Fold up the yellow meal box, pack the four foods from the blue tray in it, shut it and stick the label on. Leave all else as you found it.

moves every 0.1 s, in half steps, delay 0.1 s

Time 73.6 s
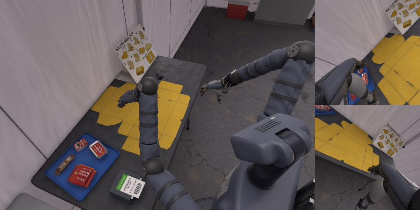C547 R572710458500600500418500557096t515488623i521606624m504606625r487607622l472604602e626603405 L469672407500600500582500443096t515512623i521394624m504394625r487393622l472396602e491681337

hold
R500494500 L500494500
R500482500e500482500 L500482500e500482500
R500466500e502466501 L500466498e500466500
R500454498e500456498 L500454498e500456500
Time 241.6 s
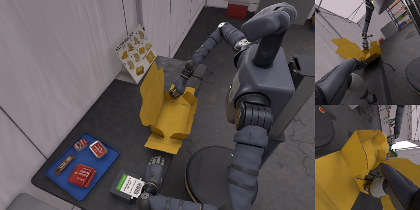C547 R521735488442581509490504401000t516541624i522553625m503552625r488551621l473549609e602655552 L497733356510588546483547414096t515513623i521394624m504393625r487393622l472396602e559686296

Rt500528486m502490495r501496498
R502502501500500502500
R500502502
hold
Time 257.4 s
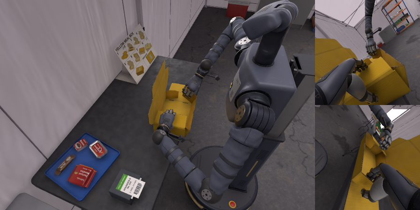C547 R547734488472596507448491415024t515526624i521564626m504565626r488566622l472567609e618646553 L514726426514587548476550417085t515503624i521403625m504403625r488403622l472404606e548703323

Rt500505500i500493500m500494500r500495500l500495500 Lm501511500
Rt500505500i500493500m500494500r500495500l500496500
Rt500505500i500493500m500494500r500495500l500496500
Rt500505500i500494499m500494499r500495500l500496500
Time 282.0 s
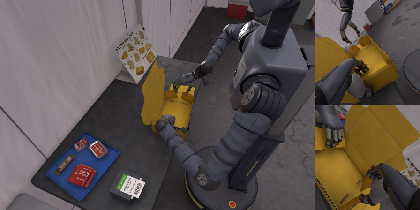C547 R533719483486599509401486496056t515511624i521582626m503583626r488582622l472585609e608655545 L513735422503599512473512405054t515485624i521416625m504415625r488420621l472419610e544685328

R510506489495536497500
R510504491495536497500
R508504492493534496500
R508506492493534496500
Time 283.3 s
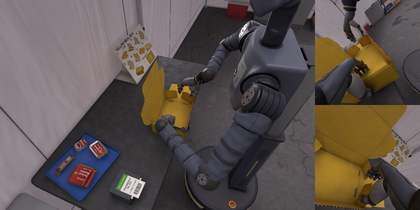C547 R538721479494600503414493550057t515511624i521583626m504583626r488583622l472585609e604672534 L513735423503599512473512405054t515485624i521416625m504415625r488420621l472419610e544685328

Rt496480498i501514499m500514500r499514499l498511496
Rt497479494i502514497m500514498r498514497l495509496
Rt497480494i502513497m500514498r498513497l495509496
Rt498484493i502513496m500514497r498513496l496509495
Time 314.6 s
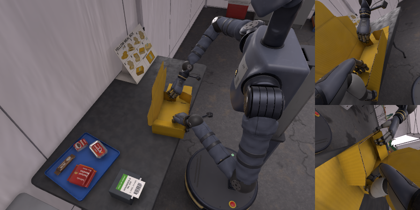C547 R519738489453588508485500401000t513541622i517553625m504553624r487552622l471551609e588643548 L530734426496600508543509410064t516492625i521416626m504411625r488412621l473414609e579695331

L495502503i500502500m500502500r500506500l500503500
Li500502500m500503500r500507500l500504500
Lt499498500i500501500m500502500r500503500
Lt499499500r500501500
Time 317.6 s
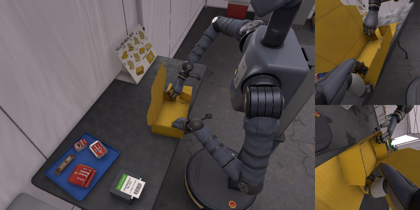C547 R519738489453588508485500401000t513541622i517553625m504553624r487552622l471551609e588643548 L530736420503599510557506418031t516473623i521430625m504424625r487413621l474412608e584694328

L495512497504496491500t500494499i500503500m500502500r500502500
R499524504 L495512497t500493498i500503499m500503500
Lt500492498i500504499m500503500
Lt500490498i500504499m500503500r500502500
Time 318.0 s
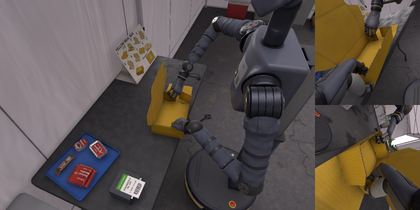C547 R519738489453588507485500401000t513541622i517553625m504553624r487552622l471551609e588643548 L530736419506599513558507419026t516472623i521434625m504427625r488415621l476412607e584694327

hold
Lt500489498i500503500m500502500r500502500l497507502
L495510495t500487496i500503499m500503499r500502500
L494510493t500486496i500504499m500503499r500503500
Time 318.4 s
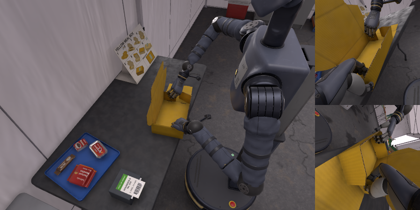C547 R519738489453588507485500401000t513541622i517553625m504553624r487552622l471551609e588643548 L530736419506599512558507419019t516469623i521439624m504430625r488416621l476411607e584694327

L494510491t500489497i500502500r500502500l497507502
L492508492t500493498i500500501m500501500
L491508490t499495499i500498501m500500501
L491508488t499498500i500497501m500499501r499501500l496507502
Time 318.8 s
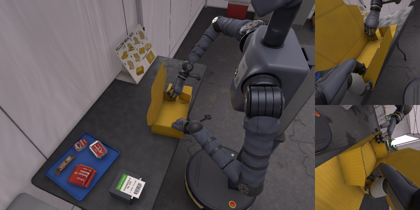C547 R519738489453588507485500401000t513541622i517553625m504553624r487552622l471551609e589643548 L530736419506599512557506418015t517467623i521441624m504433624r488416621l476410607e583694326

L490508486t499500500i500497501
R499524502 L493508487t499501500
Lt499502500
Li500498500r500501500
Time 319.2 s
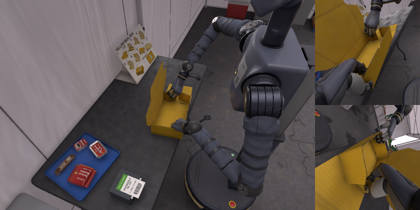C547 R519738489453588507485500401000t513541622i517553624m504553625r487553622l471552609e588643548 L530736418507599512557506418017t516467623i521438625m504432625r488416621l476410607e583693326

Lt499502501
Lt499503501i500496501m500499501
Lm500504501r499507500l497504502
hold
Lm500505500r499506500
Lm500506500r499504500l497505501
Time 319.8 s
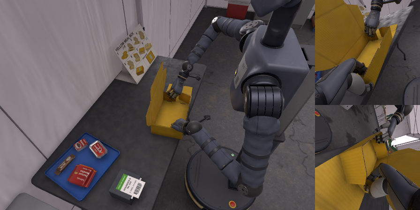C547 R519738489453588507485500401000t513541622i517553624m504553625r487553622l471552609e588643548 L530736418507599512557506418022t515471624i521434626m504433626r488418622l476409607e582693325

Lm499506499l497505501
Lm499506499r499503500l497503501
Lr499502500
hold
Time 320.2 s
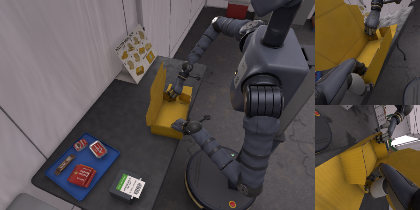C547 R519738489453588507485500401000t513541622i517553624m504553625r487553622l471552609e588643548 L530736418507599512557506418022t515471624i521434626m503435627r488419622l476410607e583693326

Lr499501500l498504501
hold
Lm500506498l499503501
Lr499500500
hold
L494508491499498496500m500503499l499502501
L492508492500502498500m500501500r500501500l500501500
L492510494500508498500t500502500i500498500m500498500r500499500l500499500
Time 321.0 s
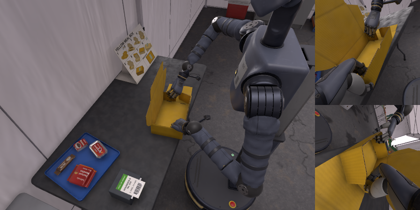C547 R519738489453588507485500401000t513541622i517553624m504553625r487553622l471552609e588643548 L530736418507599512556506418022t515471624i521434626m503435627r487418622l476410607e581693325

L493508496498512499500t500503500i500497500m500497500r500497500
L491508498498516500500t500505500i500495500m500496500r500495500l500495499
L491508498500520502500t500508500i500492500m500489499r500492500l500495499
L491506496500522502500t500516500i500486500m500487498r500491500l499493498
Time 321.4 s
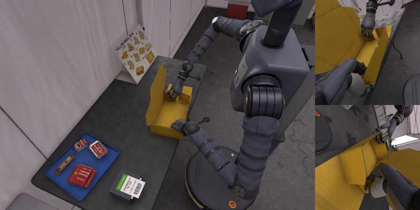C547 R518738489453588507485500401000t513541622i517553625m504553625r487553622l471552609e588643548 L529737417507599510547506412030t515475624i521430626m503431627r488414622l475407607e575691322

L488504495500522502500t500513500m501481497r500491500l497492497
L488504495501522504500m501486498r499495500l498495498
L490504494499522504500m501490499r499500500l499499500
L490502494501522504500m500498500r500503500l500503501e472488488
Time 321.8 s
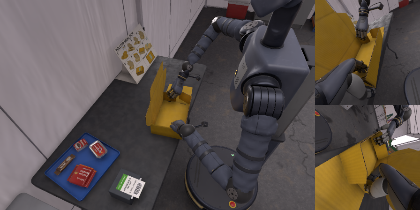C547 R518738489453588508485500401000t513541622i517553625m504553625r487553622l471552609e588643548 L527737415505599510531508405060t515489624i521417626m504411624r488404622l473398604e568688318

L490502494501524504500m500505501r500504500l500504502e472488488
L488502493501524504500m500507501l500505502
L486504493501522504500r500504500l500506503
L486504495500522502500m500505500l499504502
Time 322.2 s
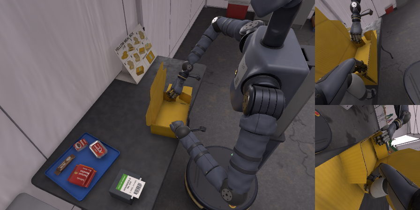C547 R518738489453588507485500401000t513541622i517553625m504553625r487553622l471552609e588643548 L526737414504599510515509402060t515489624i521417626m504412625r488406622l473403606e563686316

L486504493500522502500m499505500l500506502
L486504493501522504500m499506500l500504501
L486504495501524504500r500499500l500504501
L485504498500522502500m500507500r500499500l500503500
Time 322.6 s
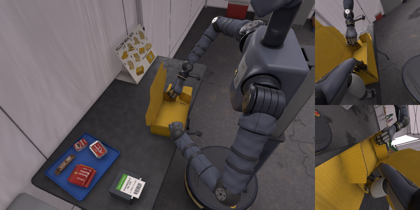C547 R518738489453588507485500401000t513541622i517553625m504553625r487553622l471552609e588643548 L523738412502599510495510401060t515489624i521416626m504413626r488409622l472410609e556683316

L485502498500520502500m500508499r500502500l500504500
L487502499500518502500r500504500
L489502499498514500500m500508499r500506500l500501500
L492502500498508500500i500502499r500506500
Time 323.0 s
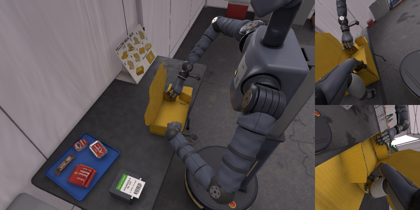C547 R518738489453588507485500401000t513541622i517553625m504553625r487553622l471552609e588643548 L521738412502599511480511403059t515489624i521416626m504415626r488411622l472415609e551682317

hold
L496504499500500498500m500507498
L496502499500500498500i500502500
Lm501507498
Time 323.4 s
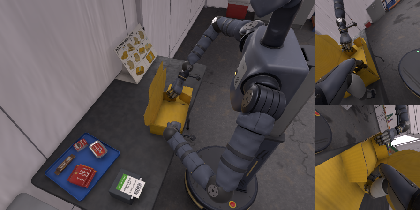C547 R518738489453588507485500401000t513541622i517553625m504553625r487553622l471552609e588643548 L521738412502599511478511403058t515489624i521416625m503416626r488415622l472414609e551682317

hold
L496504501498502500500t500492500m501502500r500508500l500506500
L498504507498504500500t500496500i500503500r500507500
L497504511498506499500t501487499i500508500m500504500r500502500
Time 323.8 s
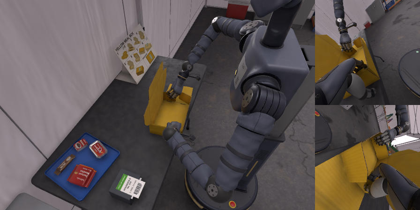C547 R518738489453588507485500401000t513541622i517553625m504553625r487553622l471552609e588643548 L521738412502599510476510403054t515486624i521417625m504417625r488418622l472418609e550682318

L495504514496508499500t501479496i500513499m500506499r500503499
L495504514496506501500t502472493i500516498m500508499r500504499
Lm500506499
Lt501484495i499517497m500511499r500504500l500507500
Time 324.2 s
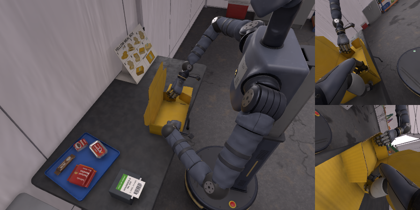C547 R518738489453588507485500401000t513541622i517553625m504553625r487553622l471552609e588643548 L521738414502600508472508404024t516465621i521427625m504425624r488423621l472420609e548683321

Lt500492498i499513498m500508499l500510500
Lt500500501i500508499m500504500r500501500l500509500
Lt499506502i500503500m500500501
Lt499507502i500501500m500499501
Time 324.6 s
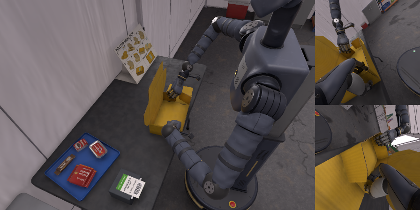C547 R518738489453588508485500401000t513541622i517553625m504553625r487553622l471552609e588643548 L521738414502600508472509404022t516466622i521430625m504429625r488425621l472430609e548683321

L495504503t499507501
L493506504t500506501i500501500r500499501
L495504503t500507501i500499500r500502501l500495500
L497502503
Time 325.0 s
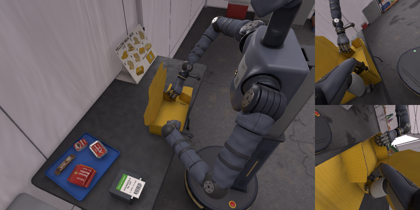C547 R518738489453588508485500401000t513541622i517553625m504553625r487553622l471552609e588643548 L520738415502600508472509404031t515474623i521429625m504428626r488424621l472430609e548683321

Li500499500
hold
Lm500501499
hold
Lt500498500i500499500r500503500l500503500
L496502501t500495500m499500500r500505500l500506500
Lm500500501r500505500
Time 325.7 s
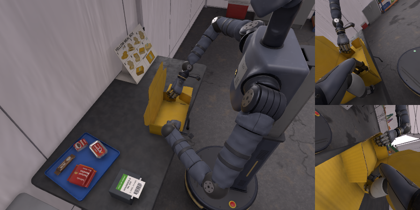C547 R518738489453588508485500401000t513541622i517553625m504553625r487553622l471552609e588643548 L520738415502600508472509404036t515478624i521427625m504427625r488427622l472426609e548683321

L496504501500500498500t500496500r500501500l501505500
Lt500497500r500500499l501505500
Lt500497500m500500499l500505500
Lt500497500l500499500
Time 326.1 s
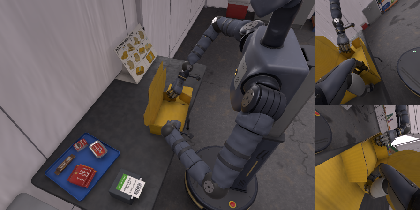C547 R518738489453588508485500401000t513541622i517553625m504553625r487553622l471552609e588643548 L520738415503600508472509404031t515473624i521426625m504427626r488429622l473433609e548683321

Lt500497500l500499500
Lt500497500
Lt500497500r500500501
L496502501
Lt500501500l500497500
Lt500492497i500505499m500503499r500503499
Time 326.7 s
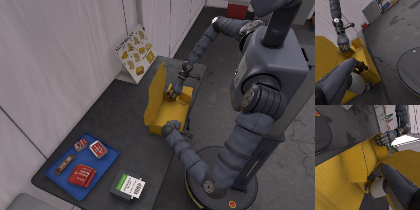C547 R518738489453588508485500401000t513541622i517553625m504553625r487553622l471552609e588643548 L520738414502600508472509404027t516468624i521426625m504426625r488427622l472432609e548683321

Lt502480493i499512498m500506499r500505499
Lt503470487i499517496m500509498r500506498
Lt503473488l500501500
Li500514496m500507498r500505499l500502500
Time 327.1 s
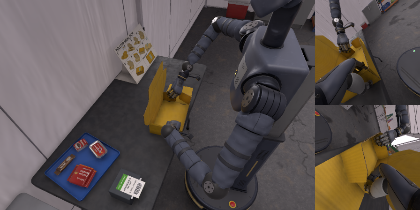C547 R518738489453588508485500401000t513541622i517553625m504553625r487552622l471552609e588643548 L520738414502600508472508404017t515462622i521431625m504430624r487430621l473430609e548683321

Li500514496m500507498
Lt503477490l500502500
Lr501505499
hold
Ll500499500
hold
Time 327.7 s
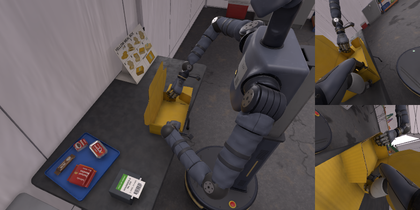C547 R518738489453588508485500401000t513541622i517553625m504553625r487552622l471551609e588643548 L520739414502600508472508404016t516462622i521431625m504431624r488431621l473431609e548683321

hold
L498504507
L497510505
L497514503
L496516501
L496520501r500505499l500501500
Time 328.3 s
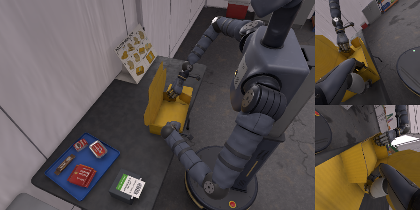C547 R518738489453588508485500401000t513541622i517553625m504553625r487552622l471552609e588643548 L520739413502600508472509404014t516461622i521432624m504431624r488432621l473431609e548683321

L497522503t502480491
R501526506 L497524505t503479491m501505499r500503499
hold
L498524507
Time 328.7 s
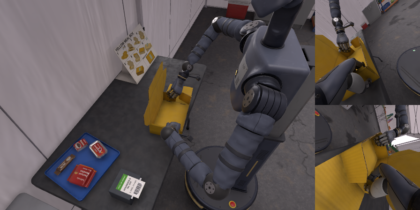C547 R518738489453588508485500401000t512541622i517553625m504553625r487552622l471552609e588643547 L520740413502600509472509405010t516458621i521433624m504432624r488433621l473432609e548683321

L498524507
L498524507
L498526507
hold
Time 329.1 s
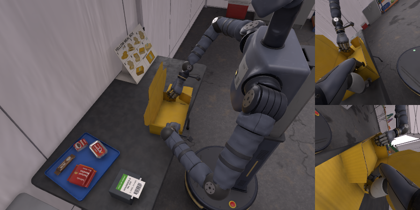C547 R518738489452588508485500401000t512541622i517553625m504553625r487552622l471552609e588643547 L520741413502600509472509405009t516457620i522434624m505433624r488433621l473432609e548683321

hold
hold
L500524510
hold
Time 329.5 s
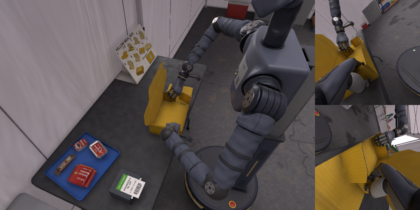C547 R518738489453588508485500401000t512541622i517553625m504553625r487552622l471552609e588643548 L519741412502600509472509405007t517456620i521434623m505434624r488433621l473432609e549683321

hold
hold
L500526508
L500530506
L500532506
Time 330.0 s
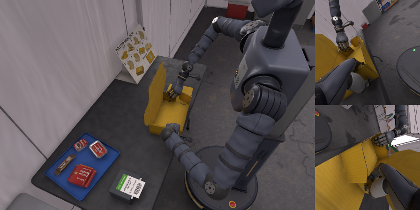C547 R518738489453588508485500401000t512541622i517553625m504553625r487552622l471552609e588643548 L519742412502600509472509405007t517456620i521435623m505434624r488433621l473432609e549683321

L501530506
L501532506
L501532506i499509498
L501534506
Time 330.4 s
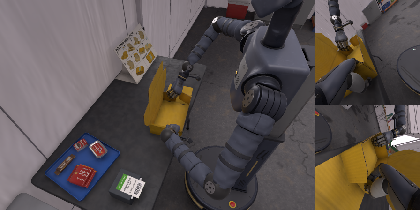C547 R518738489453588508485500401000t512541622i517553625m504553625r487552622l471552609e588643547 L519744412502600509472509405006t517455620i521435623m505434624r488434621l473432609e549683321

L501534506r500502500
L501534506
R500528506 L501536506
L501538506r500502500
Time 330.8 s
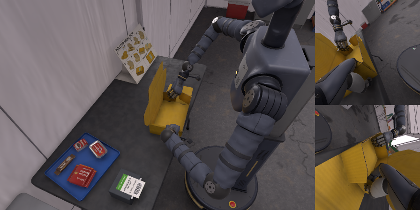C547 R518738489452588508485500401000t512541622i517553625m504553625r487552622l471552609e588643547 L519744412501600509471509405005t517455620i521436623m505435624r488435621l472432609e549684322

hold
L501538506t501483492
L503540505r499500500
hold
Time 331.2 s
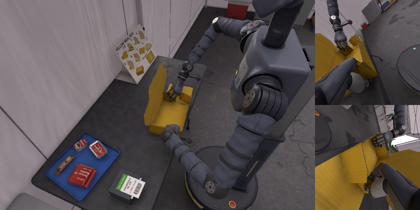C547 R518738489452588508485500401000t512541622i517553625m504553625r487552622l471552609e588644547 L519745412501600510471509405005t517456620i521436623m505435623r488435621l472432609e549684322

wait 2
L501540504t501487495i500505499m500499500r501499500
L500540502t500492497i500502500m499498500
L502542500t500495498i500501500m499497500
Lt499497499i500499500m500497501l500499500
L501542498t499498500
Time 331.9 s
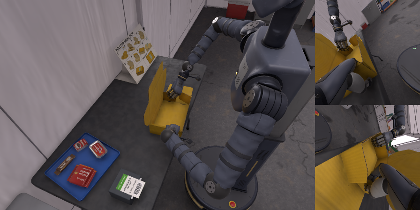C547 R518738489452588508485500401000t512541622i517553625m504553625r487552622l471552609e588644547 L519745413501599510471510405007t517457620i521436624m504434623r488434621l472432609e549684322

L501542498t499499500i500498500m500498501
L500544498t499497500i500500501m500500501l500501500
Lt500497500
L499544496i500499501
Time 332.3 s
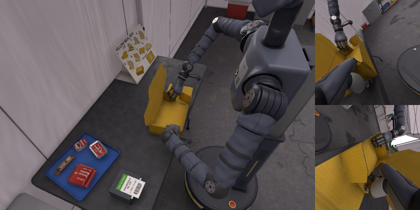C547 R518738489452588508485500401000t512541622i517553625m504553625r487552622l471552609e588643547 L519745413501599511471511405010t516459622i521436623m504432624r488434621l472431609e549684322

Li500500501
L499546496m500501500
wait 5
L500544494t500493498i500501500m500501500l501501500
L502544493492500494500t500492497
L502544493491500490500t500491497
